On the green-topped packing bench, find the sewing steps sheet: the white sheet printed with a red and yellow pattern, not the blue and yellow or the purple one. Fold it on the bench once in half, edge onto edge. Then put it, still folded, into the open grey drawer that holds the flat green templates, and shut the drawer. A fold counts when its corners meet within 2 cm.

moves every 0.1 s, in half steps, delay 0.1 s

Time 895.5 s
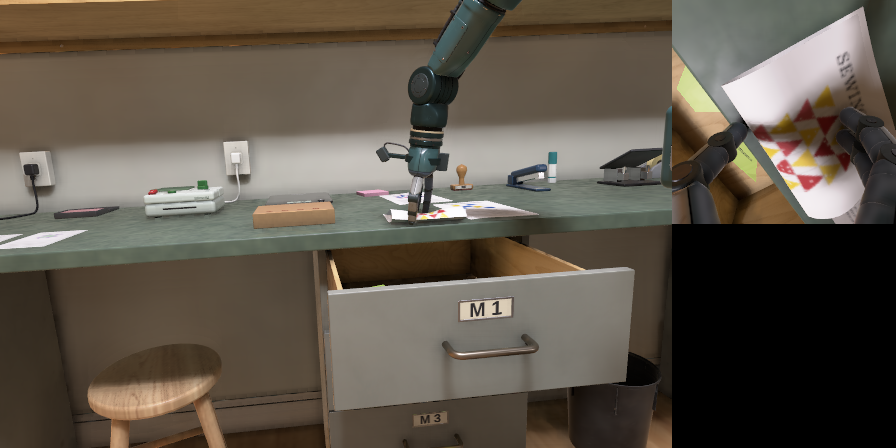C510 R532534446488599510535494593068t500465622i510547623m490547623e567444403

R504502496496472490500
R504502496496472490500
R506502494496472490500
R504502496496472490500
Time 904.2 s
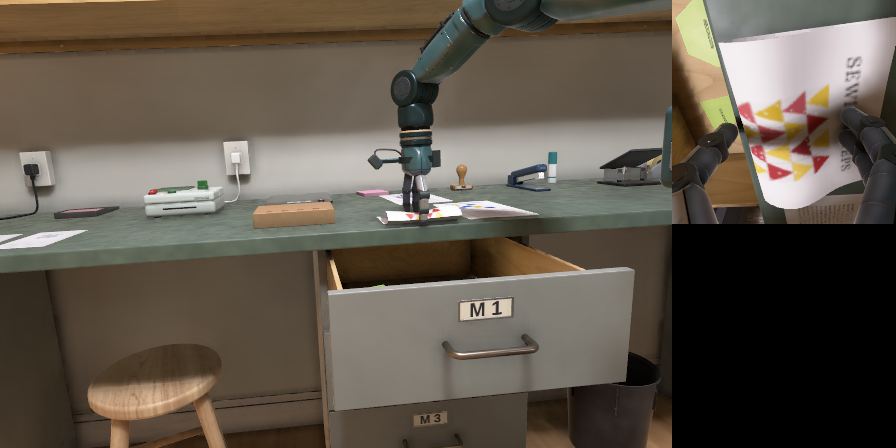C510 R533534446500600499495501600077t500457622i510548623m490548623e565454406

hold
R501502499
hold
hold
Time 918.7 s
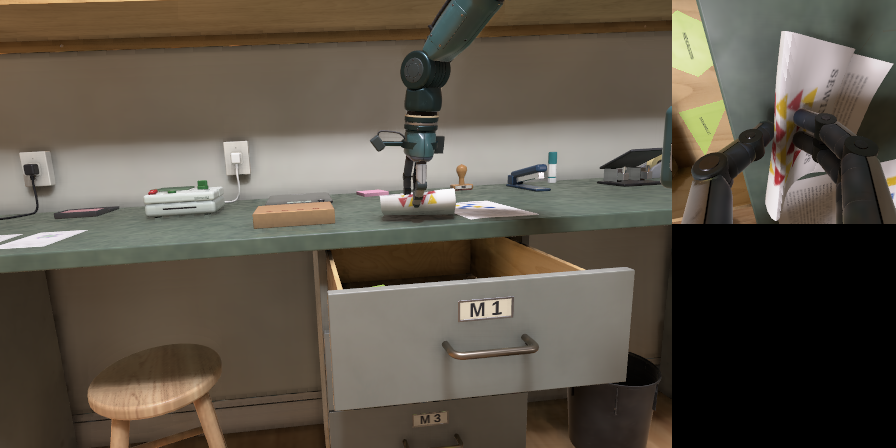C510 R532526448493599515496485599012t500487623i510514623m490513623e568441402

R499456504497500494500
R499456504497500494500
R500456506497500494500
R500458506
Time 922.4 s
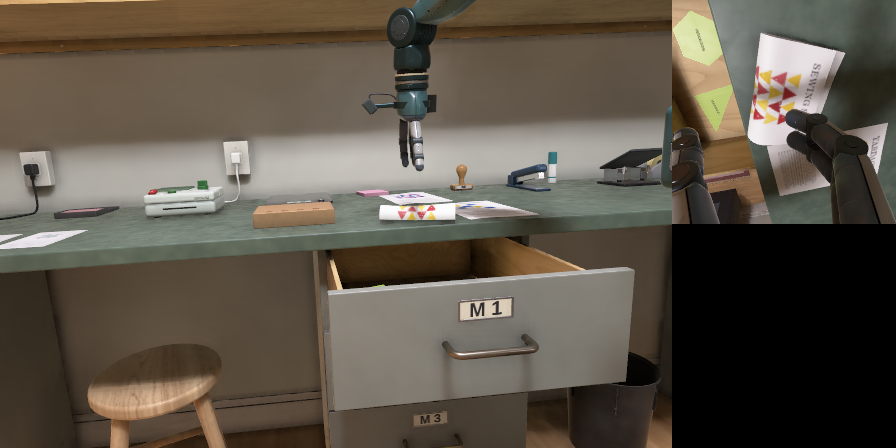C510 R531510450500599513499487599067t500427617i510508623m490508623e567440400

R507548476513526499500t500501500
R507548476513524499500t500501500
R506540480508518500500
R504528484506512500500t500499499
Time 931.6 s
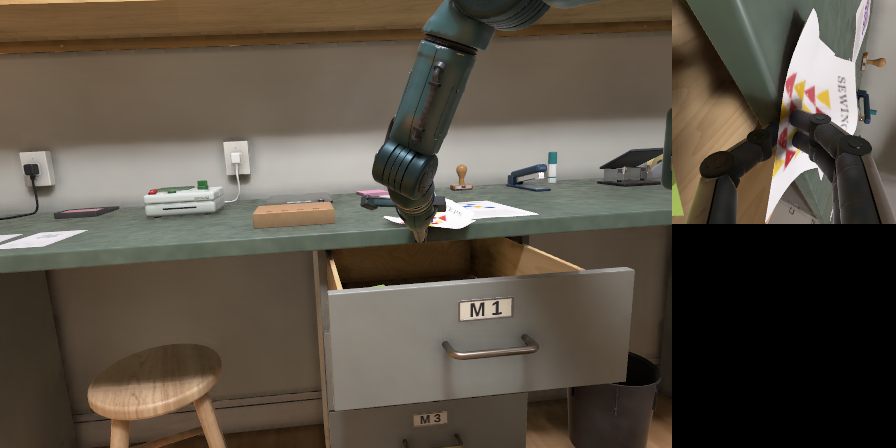C510 R533538434527550582516414548003t500493622i510510624m490511624e542462367

R501496501t500503498
R501490499t500502499
R500484497499498501500t500501501
R499480499496494501500t500499502
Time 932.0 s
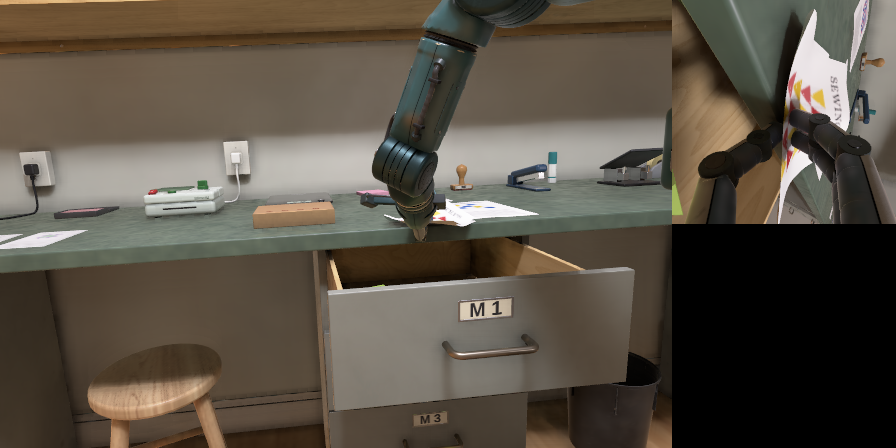C510 R533536434527550582516414548002t500494621i510510623m490510624e542461367

R497474500490486501500t500499501
R499470501486480503500
R497464506484478504500t500499500
R496462513484478504500
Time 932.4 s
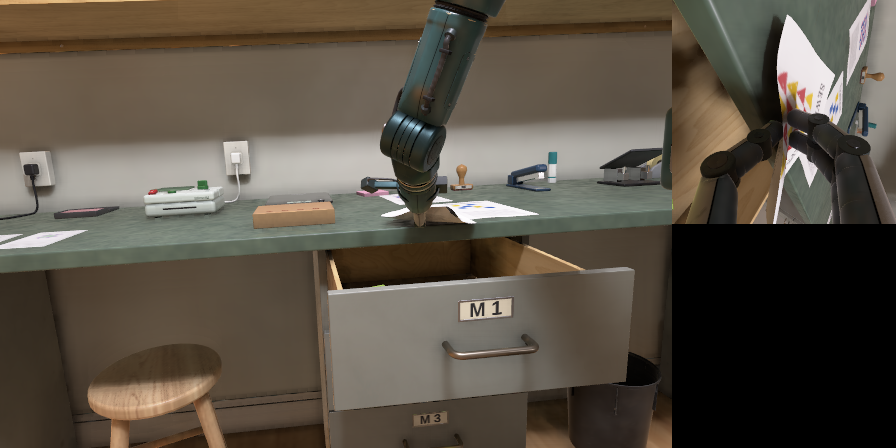C510 R532531434518556581512417555002t500493622i510509623m490509623e546452366

R497468520487476501500
R497474525492472500500
R497476528492472500500
R498474530492472500500
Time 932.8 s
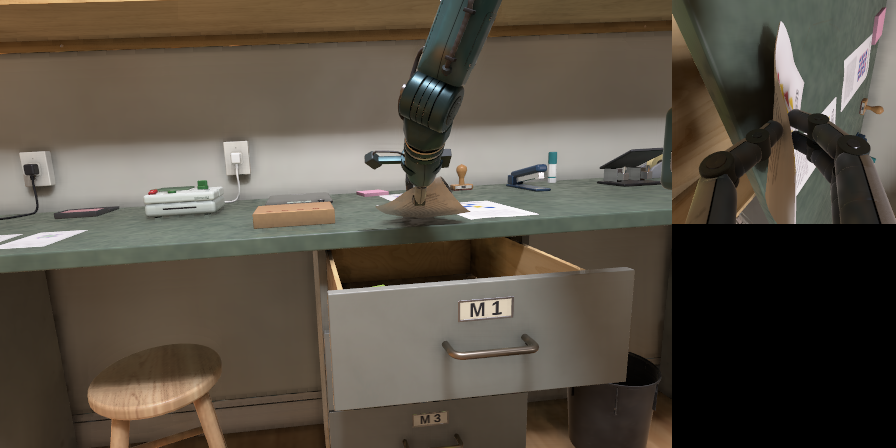C510 R530522439500564576500424564002t500492622i510509623m490508623e554441369

R497474531492472500500
R497474531492472500500
R498478527492478500500
R500486517494486500500
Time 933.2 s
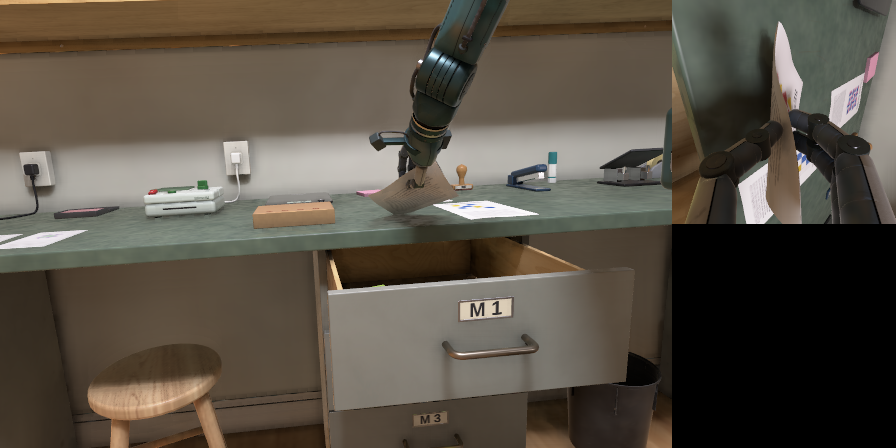C510 R528516445485569570486428568002t500492622i510509623m490508623e560436373

R501494507499492501500
hold
R503502497
R504502499500500500500
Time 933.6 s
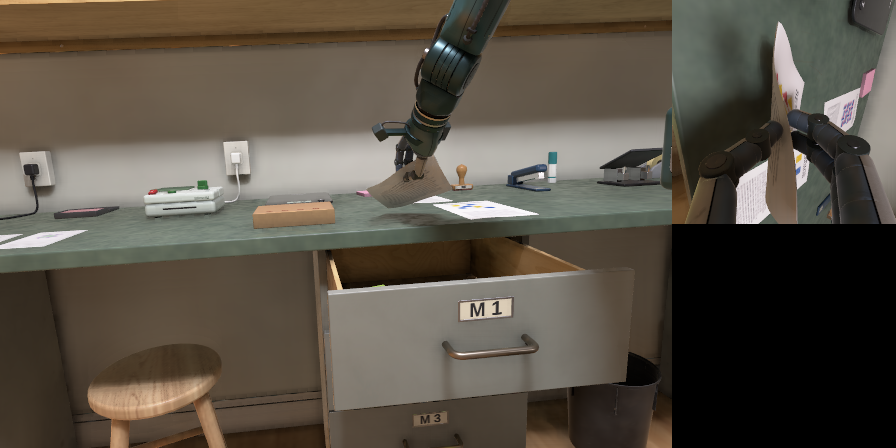C510 R528515447482571568482429568002t500492622i510509623m490508623e561436374

hold
hold
R503504497
hold
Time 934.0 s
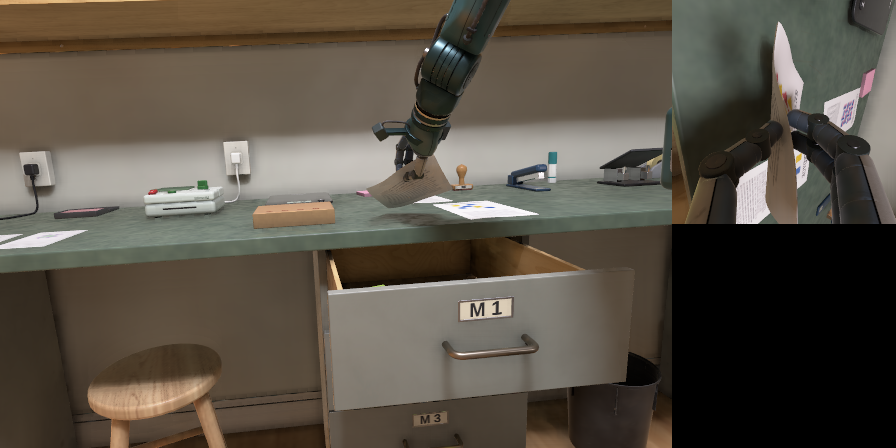C510 R528515447482571568482429568002t500492622i510509623m490508623e561435374

hold
hold
R506496500497494494500
R507486501496488487500
R507478504494480480500
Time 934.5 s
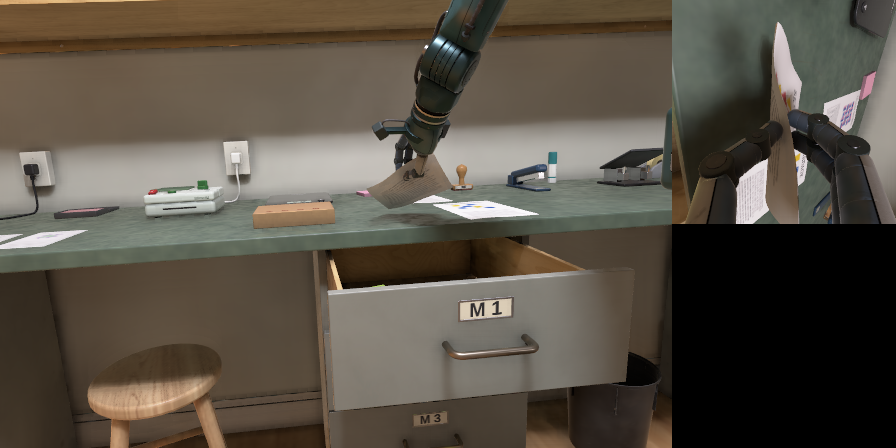C510 R528513447482573566476431569002t500492622i510509623m490508623e562433376

R507472507493474473500
R510470507492470469500
R511472506490470467500
R508474503489466466500
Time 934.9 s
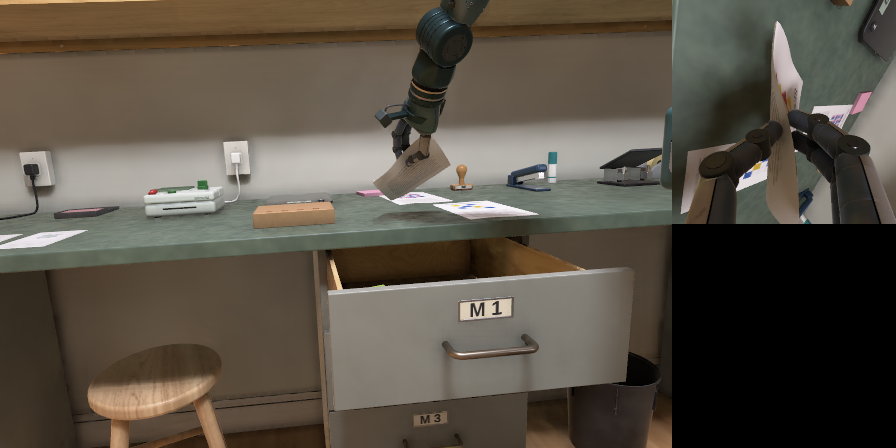C510 R530506450487580559448444564002t500492622i510509623m490508623e567426383

R504476501489458463500
R501480504492450460500
R501486507496446459500
R501492510499446462500
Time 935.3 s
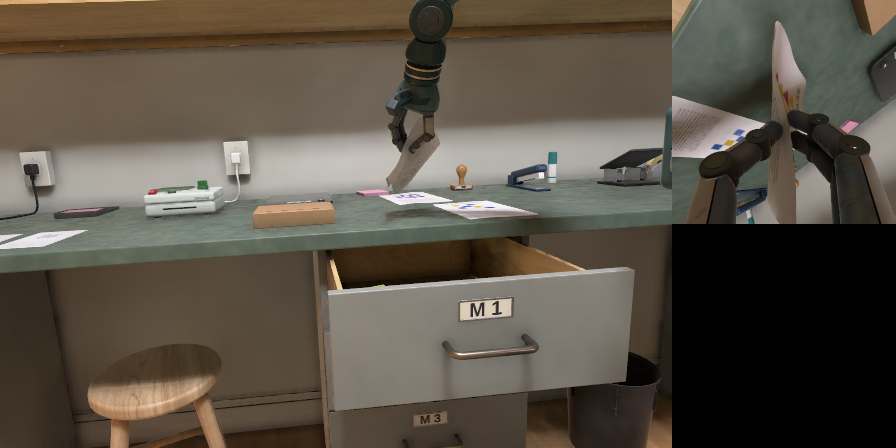C510 R530502451492586550419465546002t500492622i510509623m490508623e570425386

R500496511499446462500
R500498511499446462500
R500500511500446460500
R499504510502446459500
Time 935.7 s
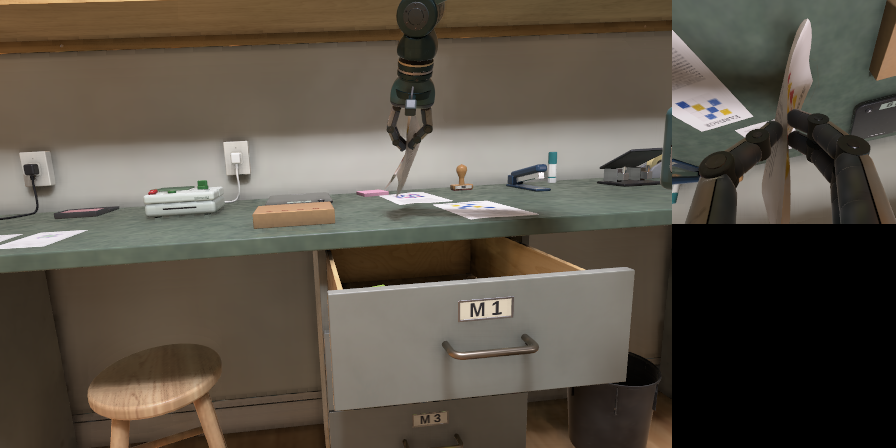C510 R530501454498588547401493509002t500492622i510509623m490508623e570428390

R497506511506450458500
R494508511509452455500
R494512511510454453500
R494516511510456453500
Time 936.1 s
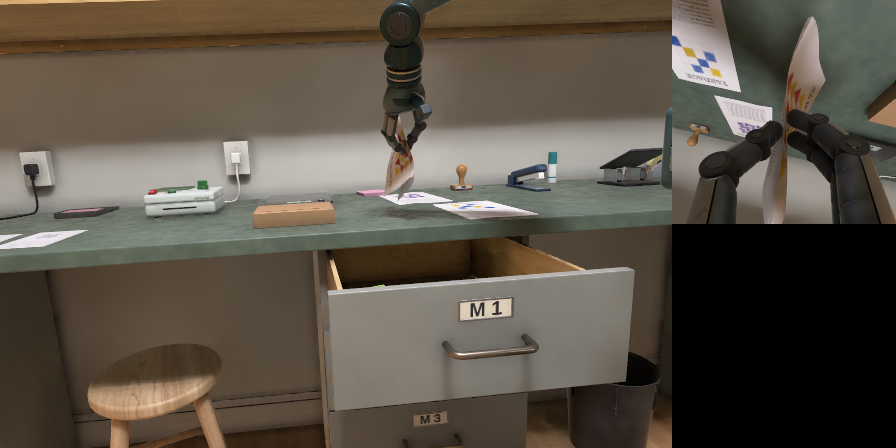C510 R529502457509585552408527471002t500492622i510509623m490508623e566433392

R494518508507456453500
R494520506506458452500
R497520503503460449500
R499520501500462446500
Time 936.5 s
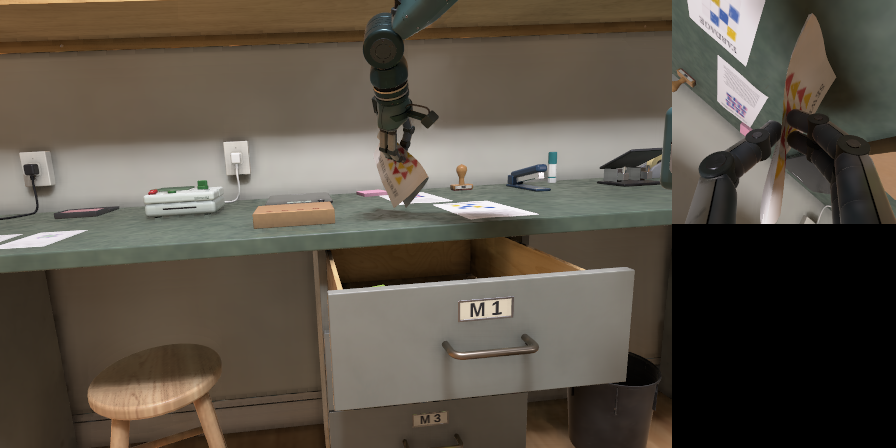C510 R527507459522576561444561444002t500492622i510509623m490508623e557442392

R497522500499464445500
R497524500499464445500
R499524499499464445500
R500524500499464448500
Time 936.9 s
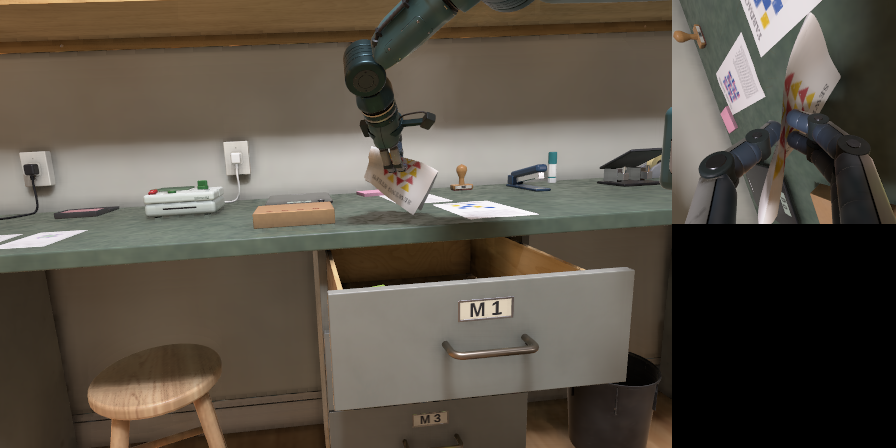C510 R526511460533567567485574434002t500492622i510509623m490508623e552450391

R500520500499470456500
R500516497500478466500
R503510497500484477500
R501506499500488486500
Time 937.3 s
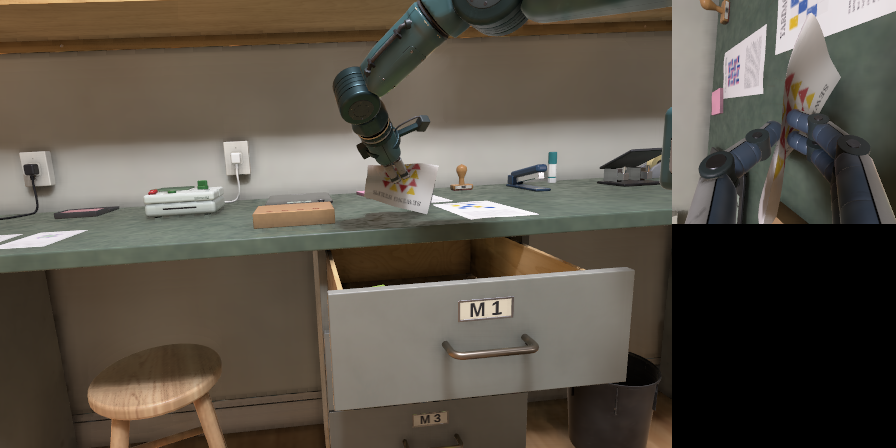C510 R526515460538556573522572434002t500492622i510509623m490508623e548458390

hold
R503502497
hold
R503500497500500500500
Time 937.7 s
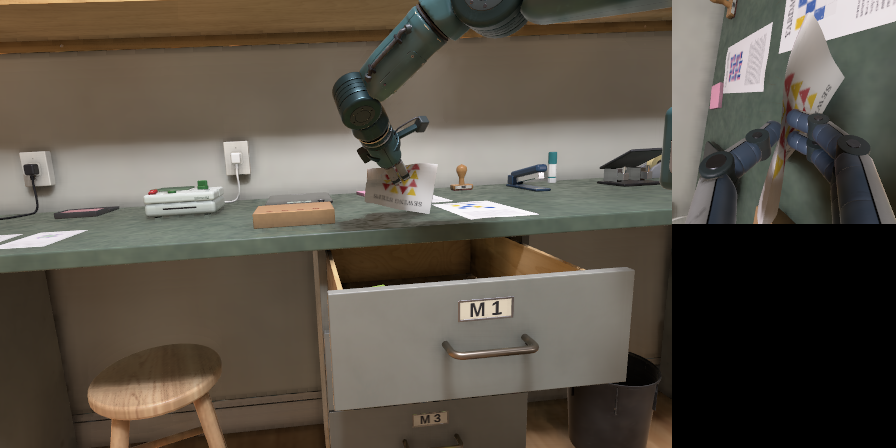C510 R526515460538555575527571435002t500492622i510509623m490508623e548459390

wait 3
R503508503504500501500
R501516504508500500500
R504520493508500500500
R506520477
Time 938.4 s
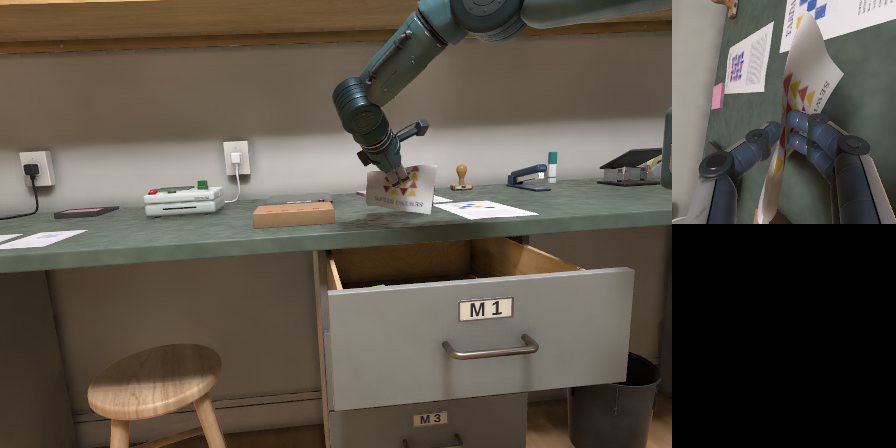C510 R526517461538552576527573437002t500492622i510509623m490508623e548461390

R510518470497500500500
R511520469492500500500
R510522470484500499500
R509524472477500497500
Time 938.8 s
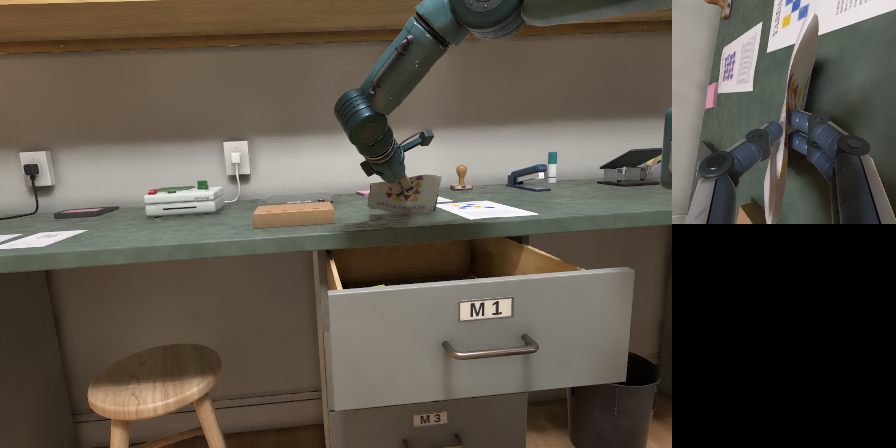C510 R527521456538553576527572436002t500492622i510509623m490508623e547459388

R510524473473500498500
R511524475473500498500
R510526476470502498500
R509526477466502497500
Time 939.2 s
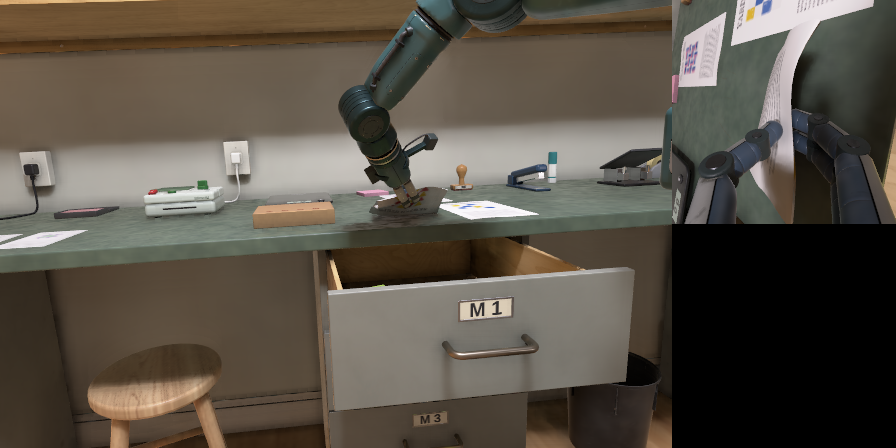C510 R529527450539566565529558424003t500492623i510509623m490509623e548457388

R509522480470500498500
R507516484479498498500
R506512489484500499500
R504508493489500500500
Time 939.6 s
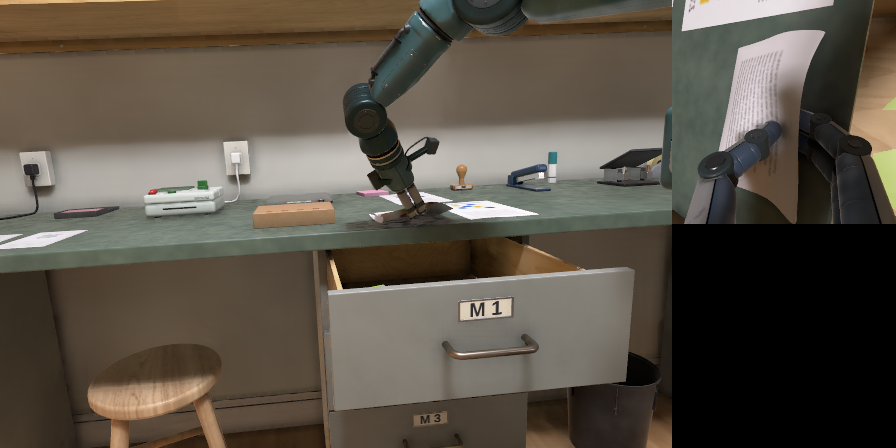C510 R530532445540577550529540413005t500491623i510511624m490509624e548458390

R504504496494500500500
hold
R503500497
hold
Rt500491500
Rt500488500
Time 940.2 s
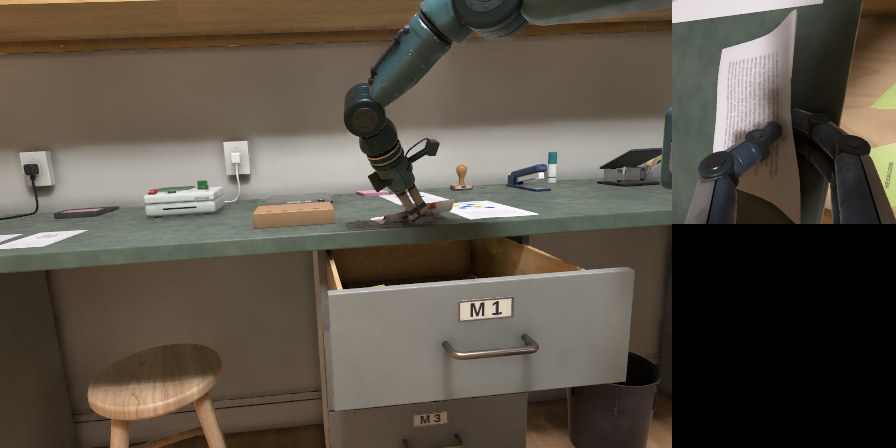C510 R530533444540580545529536411003t500492623i510509623m490508623e549459391

hold
hold
hold
hold
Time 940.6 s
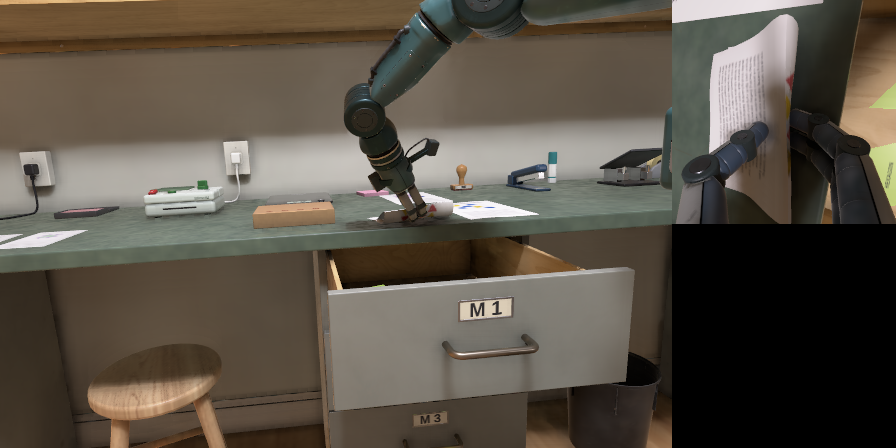C510 R530533444540580545529536411014t500480623i510509623m490508623e549459391

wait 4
Rt500483500
Rt500474500
Rt500476499
Rt500486499
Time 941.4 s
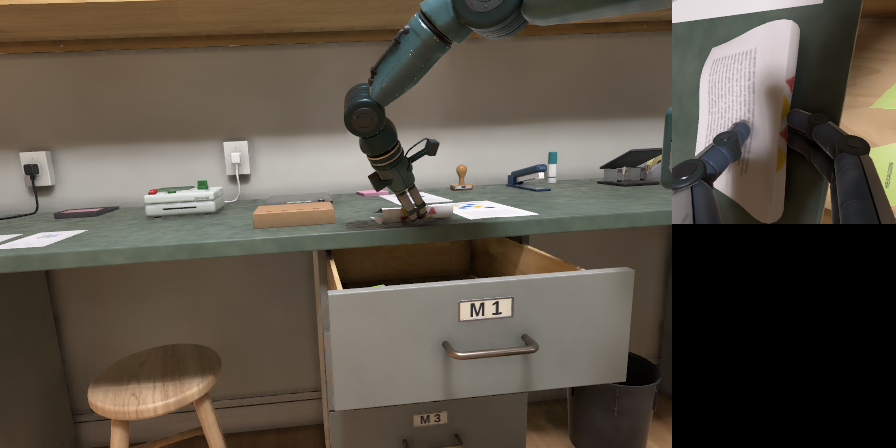C510 R530533444540580545529536411032t500462623i510509623m490508623e549459391

hold
hold
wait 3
R504494493
R504486487
